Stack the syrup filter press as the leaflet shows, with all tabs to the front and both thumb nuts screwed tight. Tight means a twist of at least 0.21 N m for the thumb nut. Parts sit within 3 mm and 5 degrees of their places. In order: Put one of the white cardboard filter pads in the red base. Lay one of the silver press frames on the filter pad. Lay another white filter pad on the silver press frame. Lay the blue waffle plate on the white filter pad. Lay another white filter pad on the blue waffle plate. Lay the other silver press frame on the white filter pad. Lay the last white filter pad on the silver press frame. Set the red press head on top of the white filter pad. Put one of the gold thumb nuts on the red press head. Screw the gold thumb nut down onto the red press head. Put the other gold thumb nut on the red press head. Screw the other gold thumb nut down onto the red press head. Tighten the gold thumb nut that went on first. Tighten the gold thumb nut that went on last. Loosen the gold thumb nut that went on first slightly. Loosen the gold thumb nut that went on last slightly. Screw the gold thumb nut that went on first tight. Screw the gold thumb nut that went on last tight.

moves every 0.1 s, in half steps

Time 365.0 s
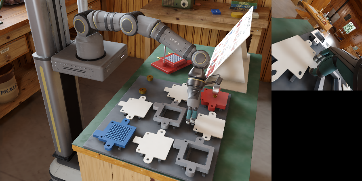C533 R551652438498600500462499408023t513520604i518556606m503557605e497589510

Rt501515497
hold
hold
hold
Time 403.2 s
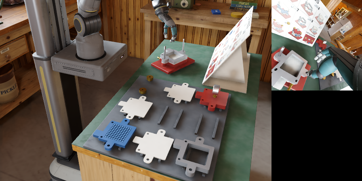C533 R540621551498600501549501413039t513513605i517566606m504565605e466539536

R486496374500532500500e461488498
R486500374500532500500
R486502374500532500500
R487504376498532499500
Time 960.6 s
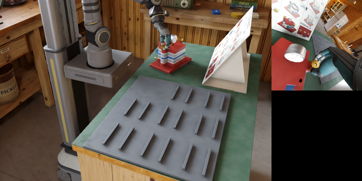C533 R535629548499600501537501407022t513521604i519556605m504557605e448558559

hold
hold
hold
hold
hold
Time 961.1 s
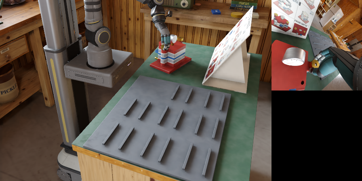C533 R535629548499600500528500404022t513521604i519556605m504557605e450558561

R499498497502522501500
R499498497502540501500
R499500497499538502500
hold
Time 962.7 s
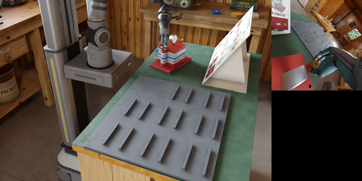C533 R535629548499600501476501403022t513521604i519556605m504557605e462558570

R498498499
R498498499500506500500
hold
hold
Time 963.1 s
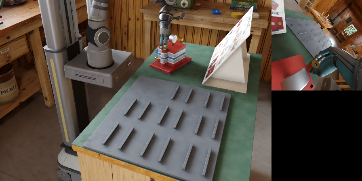C533 R535629547499600501471501404022t513521604i519556605m503557605e464559571

R498498499500522500500
R500498500500538500500
R500498500500538500500
hold
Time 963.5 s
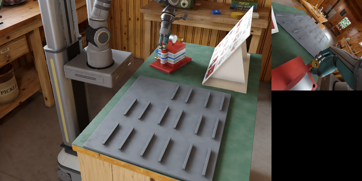C533 R534629547499600501454501411022t513522604i519556605m503557605e468560574

hold
hold
R499498497500522500500e517508516
R499498497500538500500
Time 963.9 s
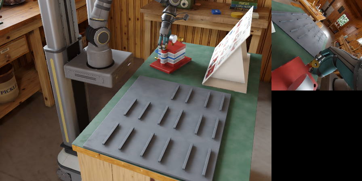C533 R534629547500600501448501415022t513521604i519556605m503557605e469560575

R501498498500538500500
hold
hold
hold
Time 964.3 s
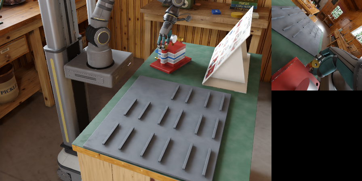C533 R534629547500600501437501422022t513522604i519556605m503557605e473562577

R499498497502522501500
R499498497502540501500
R501498498500538500500
hold
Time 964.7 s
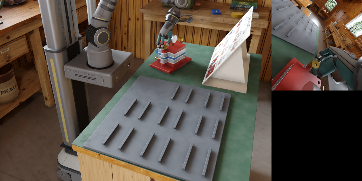C533 R534629547500600501424501435022t512522604i519556605m503557605e477563579

hold
hold
R500498500500522500500
R500498500500540500500
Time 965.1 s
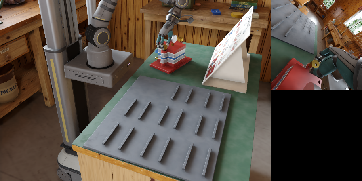C533 R534629547500600501422501437022t512522604i519556605m503557605e478564579

R500498500500538500500
R500498500502522501500
hold
hold
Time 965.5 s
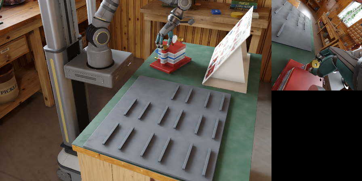C533 R534629547500600502413501451022t512522604i519556605m503557605e481566580

hold
R500498500500522500500
R498498499500538500500
R498498499500538500500
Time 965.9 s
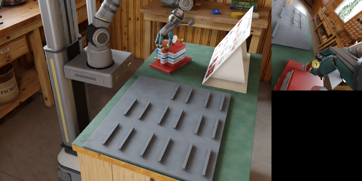C533 R534629547500600501407501463022t512522604i519556605m503557605e483567580

hold
hold
hold
R500496500500522500500
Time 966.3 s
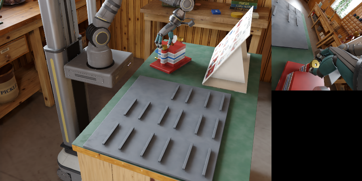C533 R534629547500600501405501469022t513522604i519556605m503557605e485567579

R499496502500540500500
R500496500500538500500
hold
hold
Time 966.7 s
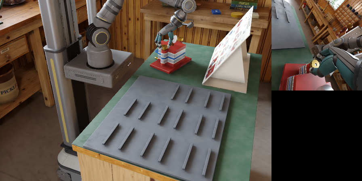C533 R534629547500600501401501487022t513522604i519556605m503557605e487569579

hold
Rt503520494i498486496m501492497
Rt501507499i499495499m500497499
Rt500499500i500501500m500501500
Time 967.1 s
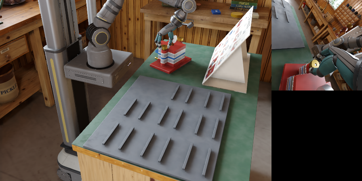C533 R534629547500600501401501488024t513520605i519557606m503558605e487569579

Rt500499500m500501500
Rt500498500i500501500m500502500
Rt500498500i500501500m500502500
Rt500494500i500505500m500505500
Rt500491500i499511499m500509500
Rt500493500m500507500
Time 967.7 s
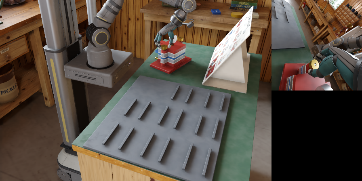C533 R534629547500600501401501487036t513515605i519563606m503564606e487569579

Ri499505500
hold
Ri500499500
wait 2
R498500499500490500500
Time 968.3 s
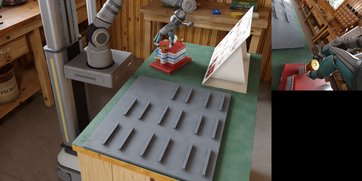C533 R534629547500600501401501487044t513511605i518568605m503568606e487569579

R498500499500476500500
R500500500500458500500
R500500500501442498500
R500500500500424500500
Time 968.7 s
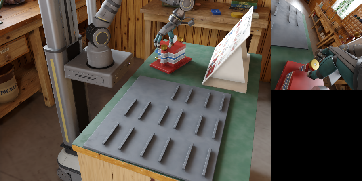C533 R534629547500600501405501467044t513511605i518568605m503568606e484567579

R500500500500414500500
R500498500500406500500
R501498498500406500500
R501498498500404500500
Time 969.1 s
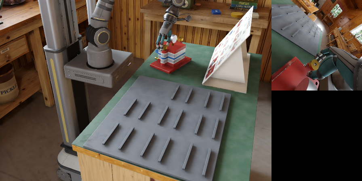C533 R534629547499600502441501420044t513511605i518568605m503568606e474562577

R503500499500406500500
R500500500500404500500
R500500500500406500500
R498500499501406498500
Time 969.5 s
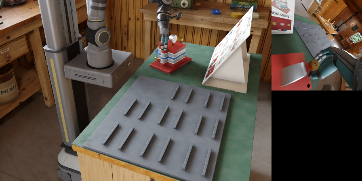C533 R534629548498600501494501400044t513511605i518568605m503568606e461558569

R501500498501406498500
R501500498501404498500e420506423
R501500498500406500500
R498500499500406500500
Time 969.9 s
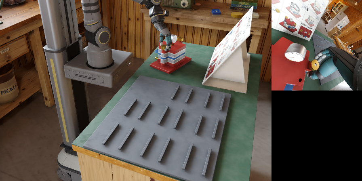C533 R535629548498600500548501413044t513511605i518568605m503568606e447559557

R499500497500408500500e431530424
R499498497500414500500
R501500498500422500500
R501500498500438500500
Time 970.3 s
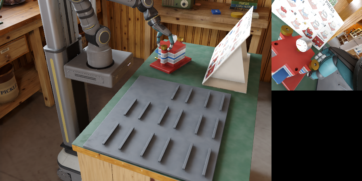C533 R534629548498600499585501447044t513511605i518568605m503568606e436564545

R501500498500454500500
R501500498501474498500e488518468
hold
hold
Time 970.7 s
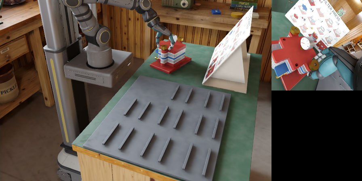C533 R534629548499600499592501461044t513511605i518568605m503568606e433567539

hold
Rt500503500i500497500m500497500
Rt500508500i500492500m500491500
Rt500512500i500488500m500488500
Rt500511500i500488500m500488500
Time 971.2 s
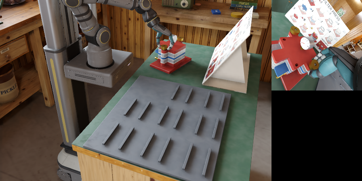C533 R534629548499600499592500461031t513517605i518561605m503561606e433567539

Rt500509500i500495500m500494500
Rt500501499m500499499
Rt501512497i499492498m500497498
Rt502523492i499485495m501493496
R501500498499502502500t503530489i499480493m501490496
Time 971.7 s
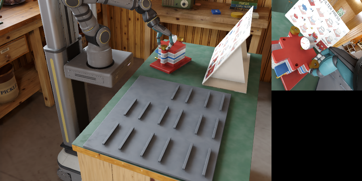C533 R534629548499600499592501461024t513520604i518557605m503556605e433567539

R501500498500516500500i499481493
R501498498500528500500t504529489i499480493m500490497
R501498498500526500500
hold
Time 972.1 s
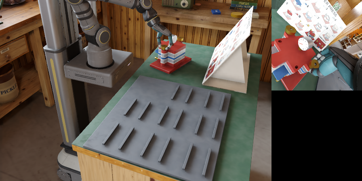C533 R534629548499600499586501450023t511521604i519556605m503556605e435565542

hold
hold
R501500498500516500500
R503498499500530500500
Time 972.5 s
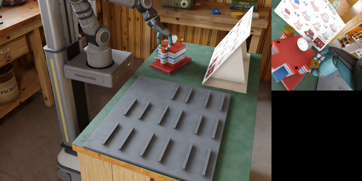C533 R534629548499600499584501445023t511521604i520556605m503556605e435564543

R503498499500528500500t506529488
R503498499500516500500
hold
hold
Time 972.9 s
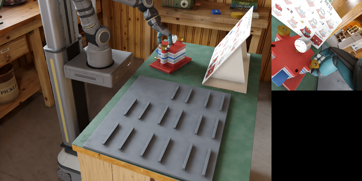C533 R534629548499600499578500437023t511520604i520556605m503556605e437563547

Rt508530488
R501498498502504501500
R501498498502516501500
R500498500500528500500
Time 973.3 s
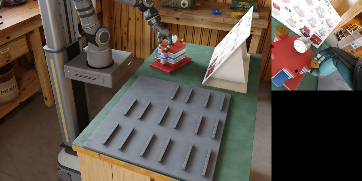C533 R534629548498600500575501434023t513520604i520556605m503555605e438562547

R502498501500526500500
hold
hold
hold
hold
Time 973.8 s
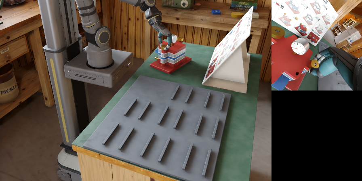C533 R534629548499600500568501427023t515520604i519556605m503555605e440561550

Rt504522493i497485495m500493497
Rt503521493i497486495
R501498498500508500500
R501498498500524500500t503524492i499484494
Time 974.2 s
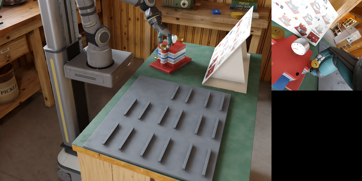C533 R535629548499600500567501426023t515520604i517557605m503555605e440561550

R501498498500530500500t503527491i500482494m501492497
R500498500t502529489i500480493m501491497
R498498499500510500500
hold
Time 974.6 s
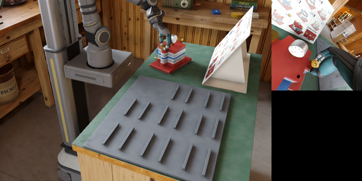C533 R535629548499600500558501418022t515521604i518557605m503556605e443560553

Ri499480492m501490496
hold
hold
hold
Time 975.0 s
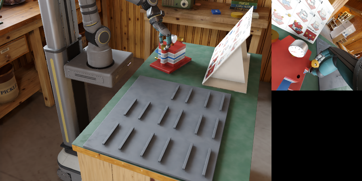C533 R535629548499600500557501418022t515521604i517557605m503556605e443560554

R501498498500516500500t501529489
R501498498500528500500e522496514
R499498497500528500500
R499498497
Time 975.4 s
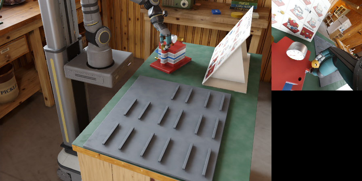C533 R535629548499600500547501412023t513521604i517556605m503556605e445559555

hold
hold
R497498497500516500500
R497498497500530500500
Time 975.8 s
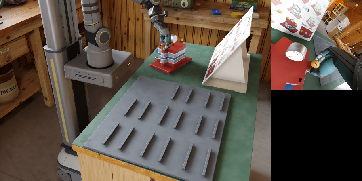C533 R535629548499600500542501409023t513521604i517556605m503556605e446559556

R499498497500528500500
hold
R497498497500506500500
hold
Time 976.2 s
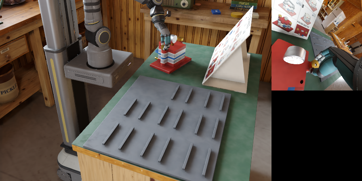C533 R535629548499600500533501406023t512521604i517556605m503556605e449558559

hold
R499498497502516501500
R499500497502528501500
R499500497500528500500
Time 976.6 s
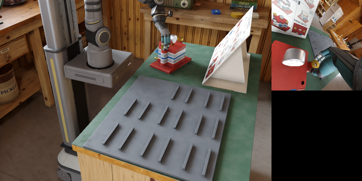C533 R535629548499600501524501403023t512521604i517556605m503556605e451558560

hold
hold
hold
R499498497500516500500
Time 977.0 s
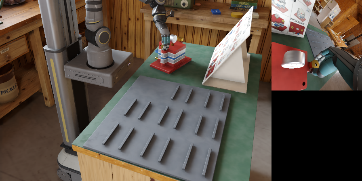C533 R535629548499600501519501402023t512521604i517556605m503556605e452558562

R499498497502530501500
R499498497499528502500
hold
R496498498500506500500
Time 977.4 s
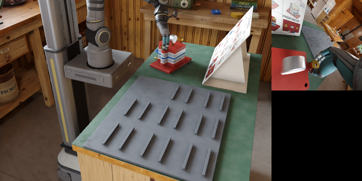C533 R535629548499600500506500400023t511521604i517556605m503556605e456558565

hold
hold
R498498499500516500500
R498498499500528500500
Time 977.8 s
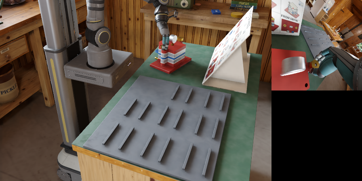C533 R535629548499600501501501400023t511521604i517556605m503556605e456558565

R498498499500528500500
R498498499t506529489i499481493
hold
hold
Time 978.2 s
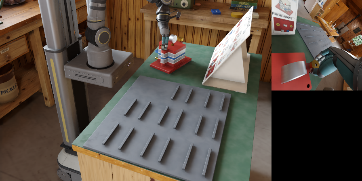C533 R535629548499600501492501400023t511521604i517556605m503556605e459558568

R498498499500516500500
R498498499500530500500
R498498499500528500500
hold
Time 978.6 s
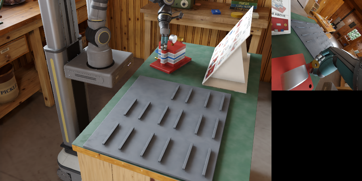C533 R535629547499600501479501402023t511521604i517556605m503556605e462558570

R498498499502506501500
hold
hold
hold
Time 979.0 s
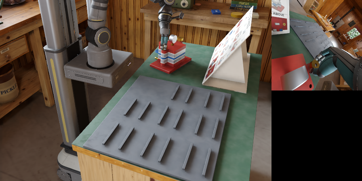C533 R535629547499600501478501402023t511521604i517556605m503556605e463558571

hold
hold
R497500501500516500500
R497500501500530500500
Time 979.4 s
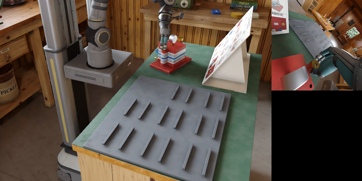C533 R535629547499600501476501403023t512521604i517556605m503556605e463558571

R497500501500528500500
Rt507529489i500481493
hold
hold
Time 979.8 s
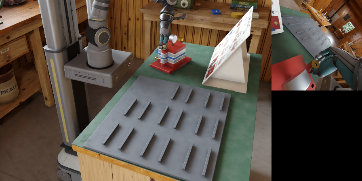C533 R535629547499600501465501406022t512521604i518556605m503556605e466559573

hold
hold
hold
hold
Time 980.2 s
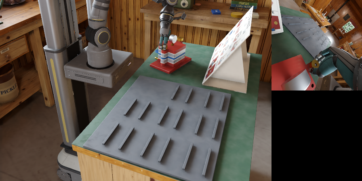C533 R534629547499600501465501406022t513521604i518556605m503556605e466559573

R498500499500516500500
R498500499500530500500
R498500499500528500500
hold
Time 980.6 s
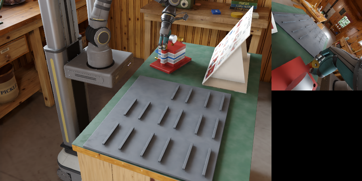C533 R535629547500600501453501412022t512521604i518556605m503557605e469560574

hold
R497500501502504501500
hold
hold
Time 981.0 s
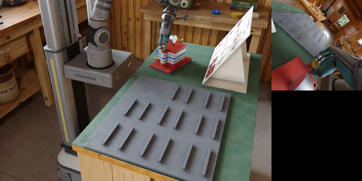C533 R535629547499600501452501412022t512521604i518556605m503557605e469560575

hold
R497500501500500500500
hold
hold
